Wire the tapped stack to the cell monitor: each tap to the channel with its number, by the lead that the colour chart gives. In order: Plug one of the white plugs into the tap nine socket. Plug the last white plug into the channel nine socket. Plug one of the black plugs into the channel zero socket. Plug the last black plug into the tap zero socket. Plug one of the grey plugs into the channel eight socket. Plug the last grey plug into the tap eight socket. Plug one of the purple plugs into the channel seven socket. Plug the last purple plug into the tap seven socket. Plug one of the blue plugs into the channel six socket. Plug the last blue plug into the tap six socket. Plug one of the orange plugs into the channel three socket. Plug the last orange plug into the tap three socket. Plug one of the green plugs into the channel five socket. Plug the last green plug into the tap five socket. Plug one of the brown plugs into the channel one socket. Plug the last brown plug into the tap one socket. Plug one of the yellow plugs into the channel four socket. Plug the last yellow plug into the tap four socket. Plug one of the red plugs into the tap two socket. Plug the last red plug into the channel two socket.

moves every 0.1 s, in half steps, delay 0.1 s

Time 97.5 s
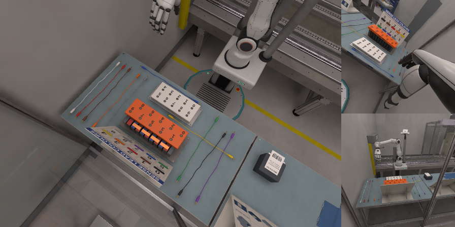C569 R509695459499600500447500415136t521485675i530648677m506649678r482650673l460647646e618623450

hold
Ri499500500m500498500
Ri497500500m500473498r500485502l500497502
Ri494500500m501437479r501441491l502469509
R502500500i493500499m502424446r502417458l509424494
Rm503447440r503432425l510415454
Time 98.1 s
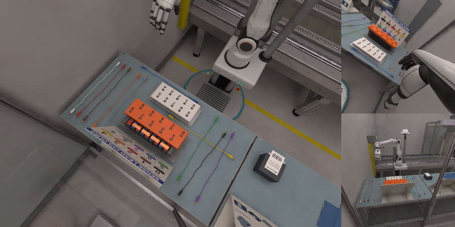C569 R509695459499600500447500415126t521485675i526648677m506614673r482624674l461637651e618623450

Rm502479459r502471436l506448436
R500498498m501496485r501495468l501487452
Rm500499491r501500493l500502483
Rm500500493r501500497l501500495
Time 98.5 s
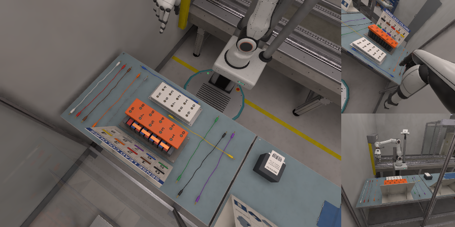C569 R509695459499600500447500415097t521484675i522643678m509562612r485557597l469554593e618623450

Rl501500497 B501496500
Rl501500497 B504485500
B508470499
Rl500501498 B512457499
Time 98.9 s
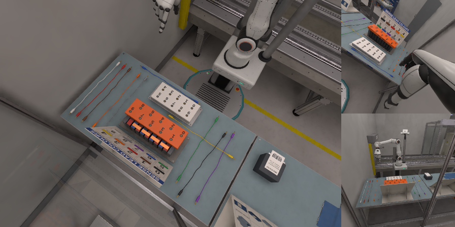C569 R507695459499600500447499415097t521484675i522643678m509562605r486557594l470554587e615623451

B514448499
B515445499
B514447499
B513451499
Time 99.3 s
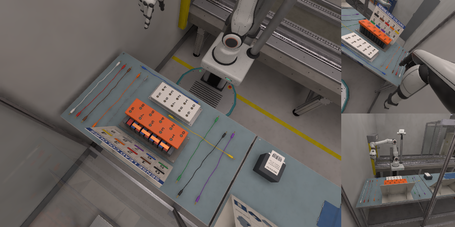C569 R485695466499600500446500416097t521484675i522643678m509562605r486557594l470555585e594623457

B511460499
B507474500
B503489500
hold
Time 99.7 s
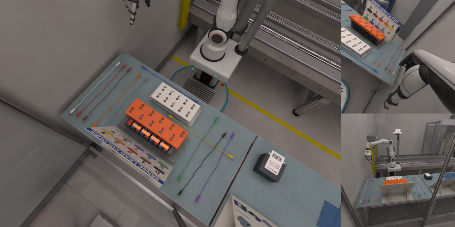C569 R468696472500600500446500416097t521484675i522643678m509562605r486557594l470555585e577623463

hold
hold
hold
hold
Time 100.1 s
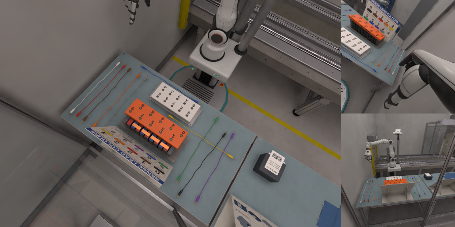C569 R468695472499600500446500416097t521484675i522643678m509562605r486557594l470555585e577623463

hold
R498504496498506500500t500502501i499500500
R494510492496512502500t500507501i500494500
R490518488494524504500t500511501i500490500
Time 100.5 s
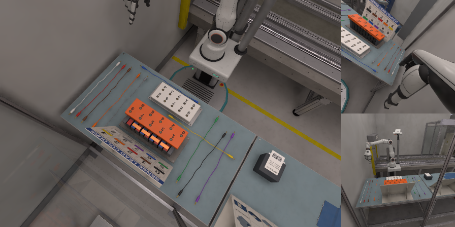C569 R468696472499600499445499417097t521485675i522643678m509562605r486557594l470555585e577623463

R486524482490534504500t500513501i500489500
R482532478486544504500i500490500
R478536476482548506500i500489500
R478536476480550506500t500504498i500490499
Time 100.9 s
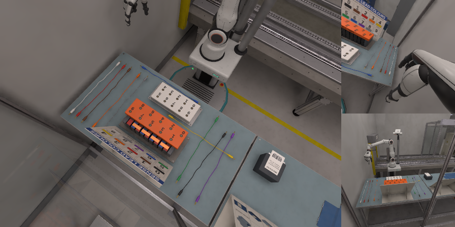C569 R464701468497600492427493433075t522500678i521629678m509562605r486557594l470555585e581622461

R478536476480552504500t500509500i500490500
R480536474480552504500t500511500i500488494
R480536476480550504500t500512500i500488488
R478538474480550502500t499510500i501488482
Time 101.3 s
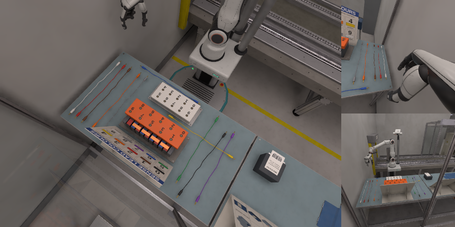C569 R459709462491597479407484466059t522508677i522614677m509562605r486557594l470555585e586622459

R478538474478550500500t500509498i502489485
R478538474478550500500t500509493i502489492
R478540474478550500500t501511484i502490497
R478540472480550500500t501511480i501494499
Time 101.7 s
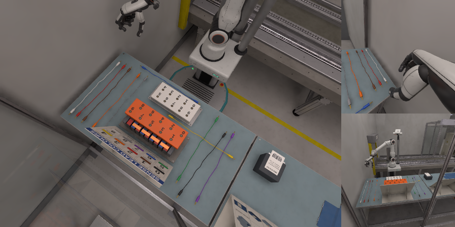C569 R453717456482593467402483505037t522521674i524598657m509562605r486557594l470555585e588622458

R478542472480550498500t501511486i500496500
R476542470480552498500t502510494
R474544468482552498500t501508498i500499500
R474544466484552498500t501506499
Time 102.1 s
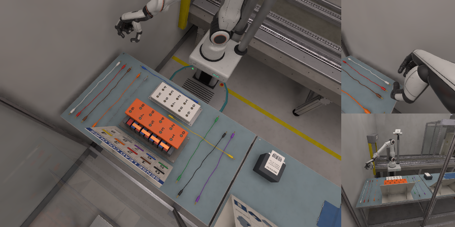C569 R447726450470587461411489543019t523536655i524591657m509562605r486557594l470555585e585622459

R472548464486552498500t500499499i500499499
R473550462488552500500t500501499i500495498m500500499r499500499l501500499
R473554462492550500500t500500501i500499500m500500501r499500500l501500500
R474556466496542498500t500502500i500498500m500500501
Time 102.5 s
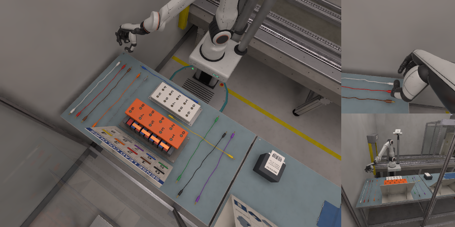C569 R440737443457583465434497575015t524540654i525590656m509562605r486557593l470555585e573623457

R476556472500530498500t500502501i500502501r500500501
R482544482502516498500i500501500
R490528492502506498500t500501500
R498512498
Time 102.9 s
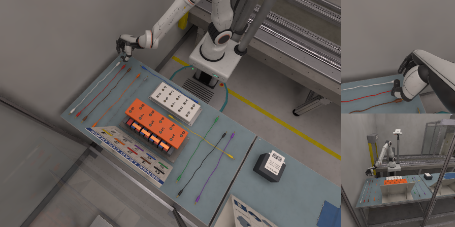C569 R435749438451583475453499589013t524542655i525591657m509561605r486557594l470555585e557627450

R502502500
hold
hold
hold
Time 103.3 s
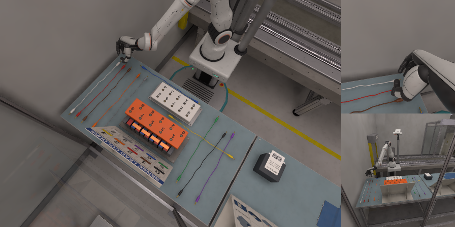C569 R434750437451584475454499589012t524543655i525591656m509561605r486557594l470555585e555628450

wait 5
R512488506
R526476514
R550456527498500502500
R564446533498500504500
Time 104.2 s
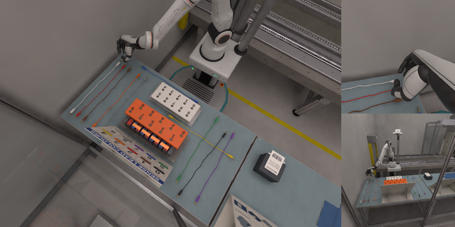C569 R437748439451584475454499589012t524543655i525591656m509561605r486557594l470555585e559626451

R566458533
R552484527
R526508514500500496500
R504520502502500494500
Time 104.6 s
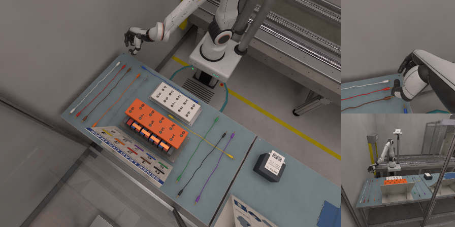C569 R450740446449582474454499589012t524543655i525591656m509561605r486557594l470555585e576623457

R496516498
hold
hold
R494512500
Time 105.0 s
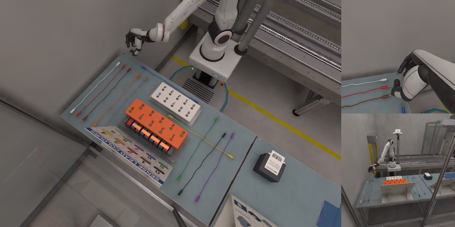C569 R450742446451584475454500589012t524543655i525591656m509561605r486557594l470555585e574623456

R482528500500498500500
R464554500
R452574497500498500500
R454584495500498500500
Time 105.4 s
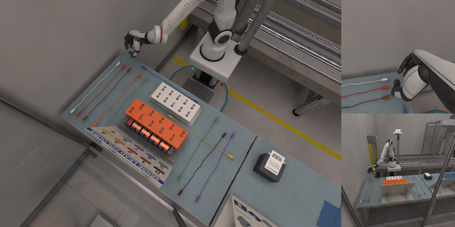C569 R444751446452584475453500588012t524543655i525591656m509561605r486557594l470555585e560626453

R466574494500498502500
R480554494
R492532496
R498514498
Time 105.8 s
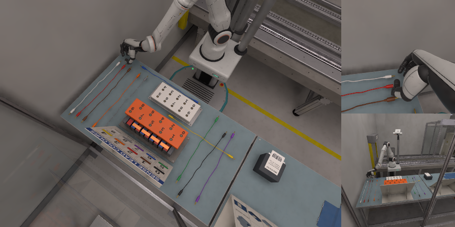C569 R438765445453584474451500587012t524543655i525591656m509561605r486557594l470555585e548631450

hold
hold
R502488500498500502500
R504476500
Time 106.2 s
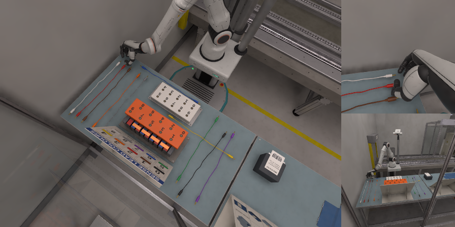C569 R437767444452584474452499588012t524543655i525591656m509561605r486557594l470555585e546632449

R508458502498502506500
R512452502498502506500
R506486500500502500500
R498530496502502494500
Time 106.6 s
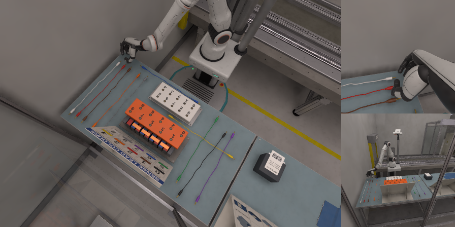C569 R439758445449582473453499588012t524543655i525591656m509561605r486557594l470555585e552629451

R492542494
R494524496502500498500
R498508500
R502502500500500498500
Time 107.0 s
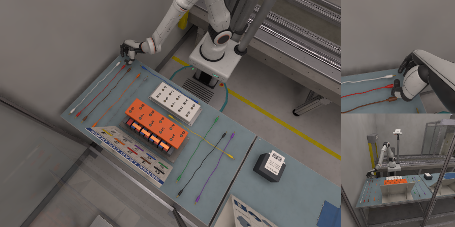C569 R437765444451584475453499588012t524543655i525591656m509561605r486557594l470555585e547631449

hold
hold
hold
R502488500500500502500
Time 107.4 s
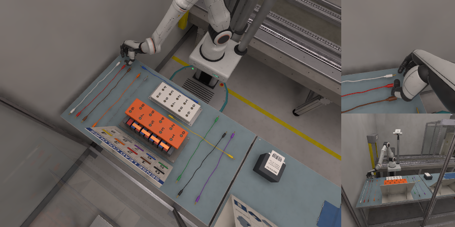C569 R437766444452584475453500588012t524543655i525591656m509561605r486557594l470555585e547631449

R502476500498500504500
R510458504498500506500
R514454506498500506500
R508488502500500502500
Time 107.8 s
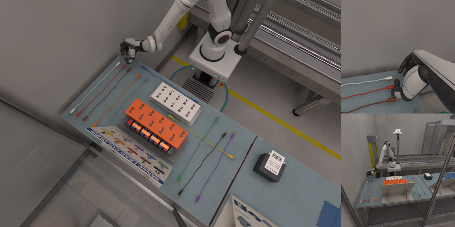C569 R438759444449582474453499588012t524543655i525591656m509561605r486557594l470555585e551629450

R498532498502500494500
R492540496
R494524496500500496500
R500510498
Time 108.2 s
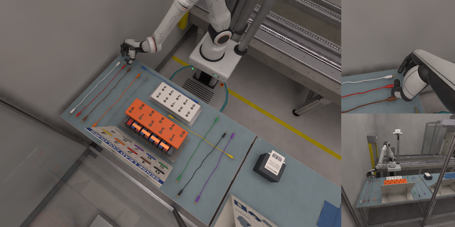C569 R438764444451584474453500588012t524543655i525591656m509561605r486557594l470555585e549630450

R502502500
hold
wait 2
R502488500500500502500
R502476500500500504500
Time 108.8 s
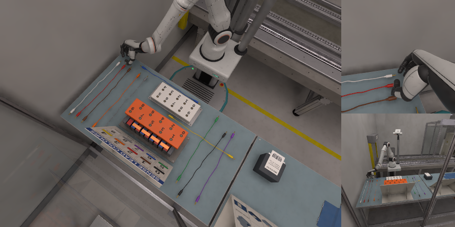C569 R438765444452584474453500588012t524543655i525591656m509561605r486557594l470555585e548631449

R508462504500500506500
R510460506498500506500
R504492504498500500500
R496530498502500494500
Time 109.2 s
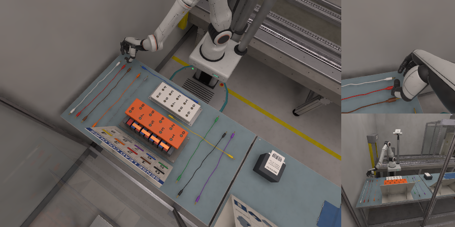C569 R439757444449582474453499588012t524543655i525591656m509561605r486557594l470555585e553628451

R492538496
R494524496502500498500
R498510500500500498500
hold
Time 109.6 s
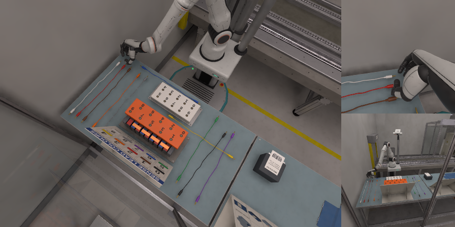C569 R438764444451584475453499588012t524543655i525591656m509561605r486557594l470555585e548631449

hold
R502498500
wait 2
R502488500500500502500
R502478500498500504500
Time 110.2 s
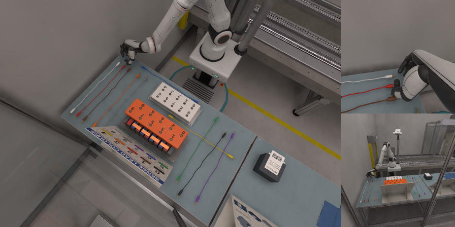C569 R438764444452584475453500588012t524543655i525591656m509561605r486557594l470555585e548631449

R508464504498500506500
R512460506498500506500
R506492502500500500500
R496532498502500494500
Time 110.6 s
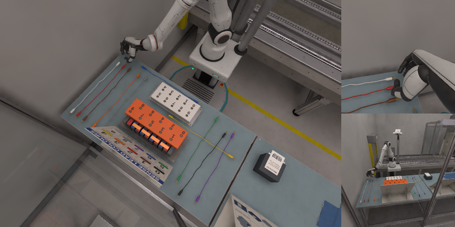C569 R439758444449582474453499588012t524543655i525591656m509561605r486557594l470555585e554628451

R490540496
R494524496502500498500
R500508498
R502502500
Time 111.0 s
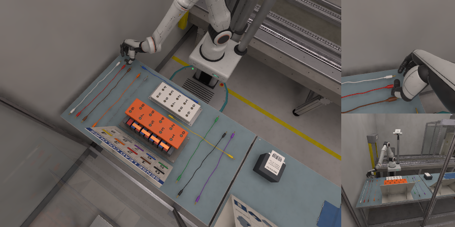C569 R437764444451584475453499588012t524543655i525591656m509561605r486557594l470555585e548631449

hold
hold
R494500498
R486500496
R474504492
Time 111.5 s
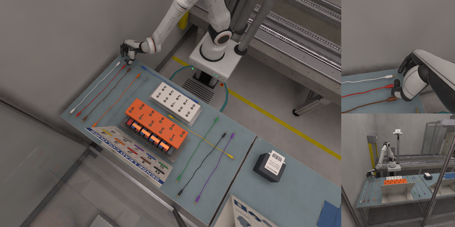C569 R437764444451584475453499588012t524543655i525591656m509561605r486557594l470555585e547631449

R462506487
R452516485
R452524487
R466532492
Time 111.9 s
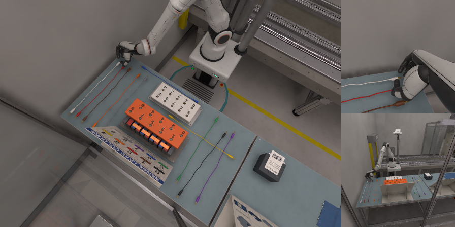C569 R429767441452584475453500588012t524543655i525591656m509561605r486557594l470555585e541635447

R484534496
R496528498
R502520500
R504514500498500500500
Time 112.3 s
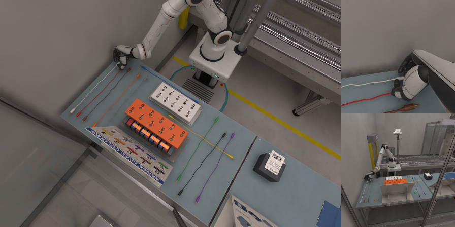C569 R424774440452584475453499588012t524543655i525591656m509561605r486557594l470555585e533640445

R502508500
hold
R502502502
hold
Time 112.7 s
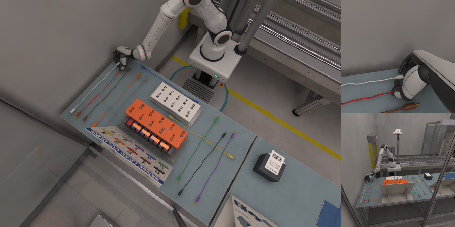C569 R424776440452584474453500588012t525543654i525591656m509561605r486557594l470555585e532641445

hold
hold
hold
Rt499505500i500496500
hold
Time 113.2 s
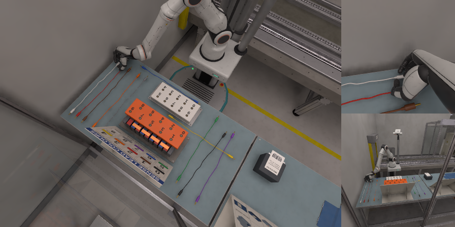C569 R424776440452584474453501588012t525543654i525590656m509561605r486557594l470555585e532641445

Ri500495500
Rt499503500i500495500
Ri501495500
Rt499503500i501495500
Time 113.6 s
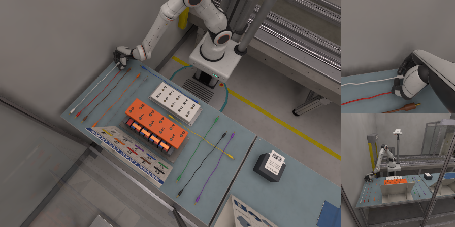C569 R424776440452584474453501588004t526548655i525584657m509561605r486557594l470555585e532641445

Rt499503500i501495500
Rt498504500i500495500
Rt499500499i500499499
Rt499503498i500497498m500500498r500501498l500500498
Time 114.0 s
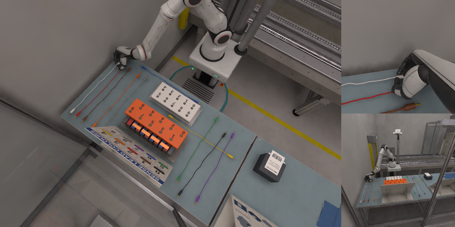C569 R424776440452584474453501588000t526549655i526581657m509561605r486557594l470555585e532641445

Rt499506497i501494497m500499495r500500496l501500496
Rt499507497r500500496
R504496500t499506498i501495498m500500495r500500496l501501496
R504490500m500500495r500500496l501501496
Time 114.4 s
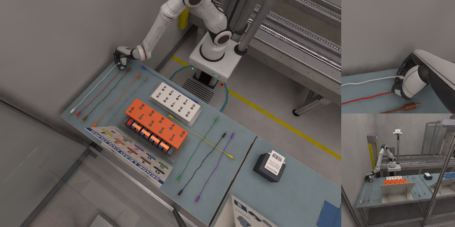C569 R424776440452584474453501588000t526550654i526578656m509561601r486557590l470555581e532641445

R502482500500498504500r500501496
R502474500t500506498i501495498m500500496r500501496l500501497
R510464492500500506500t500504499i500497499m500500496r500501496l500501497
R520452478498500506500t500502499i500498499m500501497l500501497
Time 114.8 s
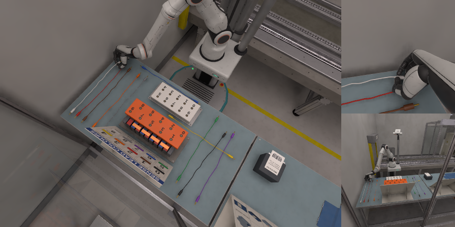C569 R424772440451583474453500588000t525551654i526578656m509561595r486558585l470557577e534639446

R541452453498500506500m500502498r499502498l500501499
R563462425498498504500t500503499i501497499
R579476405496498502500t500504498r499502499l500501499
R583486397t500505498i501496498m500501499r500502498
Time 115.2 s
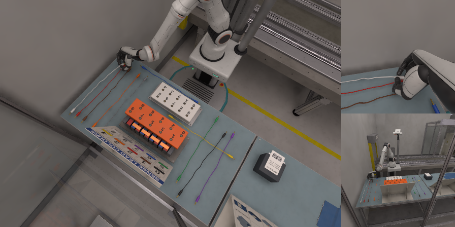C569 R437763425447580472452499588000t525551655i527578656m509563592r485559582l469558575e547632442

R587494395498502500500i500495498m500501498l500501498
R585500395498502498500t500506497i500495497m500501498r500501498
R583508395498506496500m500500498
R581516397498512496500t500507497i501494497
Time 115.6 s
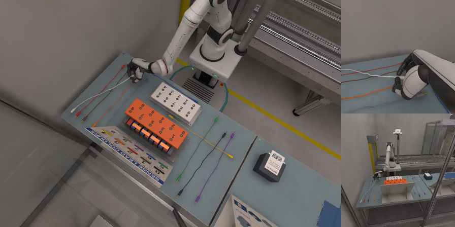C569 R453762405446580473455500589000t525551655i526578656m509564590r486561580l469559573e553631435

R573530409498516494500
R551542435500518492500
R527546462502516492500
R510540484502508494500
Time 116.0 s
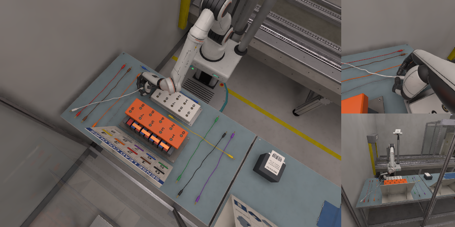C569 R466770388446582482468500595000t525551655i526578656m509564589r486561580l469559573e554638419

R504530496502502494500
R502520500502500496500
R500512500t500504498i501496498
Rt500503499i500497499m500500502r500500501l501499501
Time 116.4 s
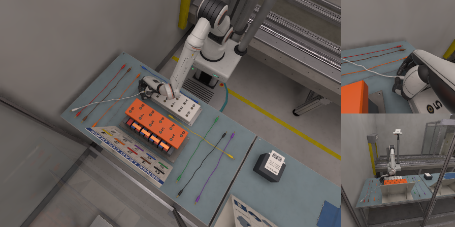C569 R467775387448584484470500595000t525551655i526578656m509564589r486561580l469559573e552641416

Rm500499503r500499502l501499502
Rm500499504r500499503l501499503
hold
Rt500502499i500498499
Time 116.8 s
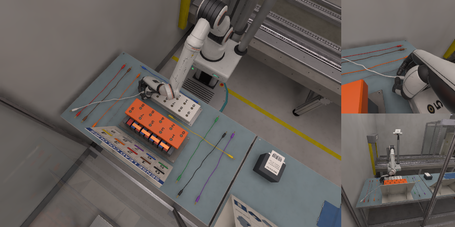C569 R467776387448584483469500595000t525551655i526579657m509562593r486560583l469558575e551641416

Rt500501500i500499500m500500499r500500499l500500499
Rt500499500i500501500
hold
Rt500498500i500502500
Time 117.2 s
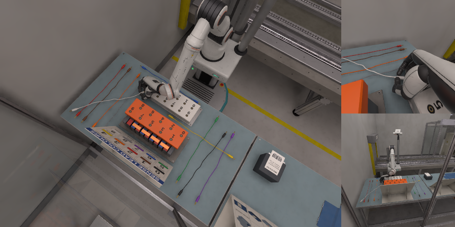C569 R467776387448584483469500595000t524550655i526579657m509562592r486560582l469558575e551641416

Rt500497500i499503500
Rt500494500i499507500m500500502r500500501l500500501
Rt500492500i499510500m500501505r500499503l501498504
Rt500495500m500500509l501497505
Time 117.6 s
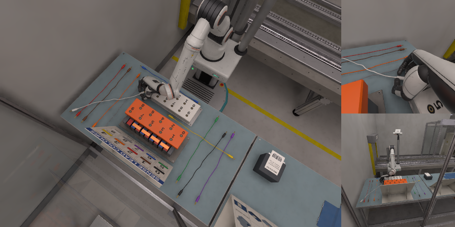C569 R467776387448584483469500595007t524546655i525585657m509562593r486559583l469558575e551641416

Rm500500508r500496505l501498505
Rm500499507r500497505l501498504
Rm499500503r500498504l501500502
Rm499500503r500500503l501500503
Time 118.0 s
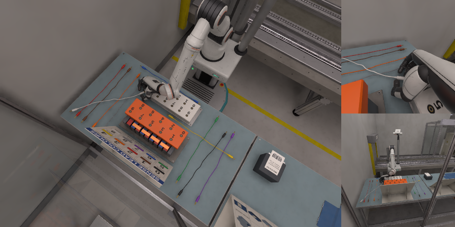C569 R467776387448584483469500595013t524542655i525591657m509562603r486556589l470554581e551641416

Rm500500502r500500502
Rr500501502
Rr500501502l500501501
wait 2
R500496502
R500488502500496500500
R500480504500488500500
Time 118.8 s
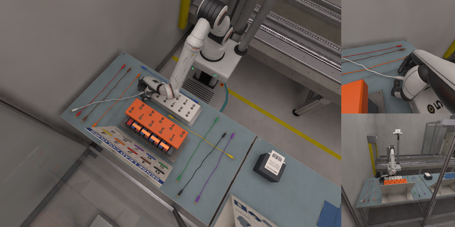C569 R466775387448584483469500595013t524542655i525591657m509562605r486557593l470556584e551641416

R500476506500476500500
R498476508500464500500
R498478508500456500500
R498482508498454500500
